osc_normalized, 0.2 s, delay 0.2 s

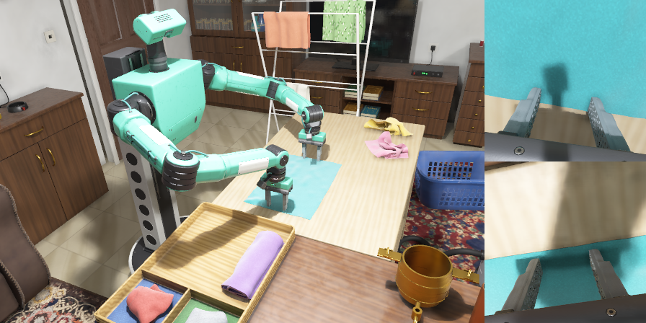R 590 -93 799, 0 0 -100, -100 0 0, 54. L 591 296 798, 0 0 -100, -100 -1 0, 54. Base. Camera 1064 -1143 1668, -43 75 -51, 88 47 -7

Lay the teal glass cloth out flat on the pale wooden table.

[-0.001, 0.002, -0.007, 0.000, 0.000, 0.000, 0.02, 0.000, 0.000, 0.000, 0.000, 0.000, 0.000, 0.01, 0.000, 0.000, 0.000]
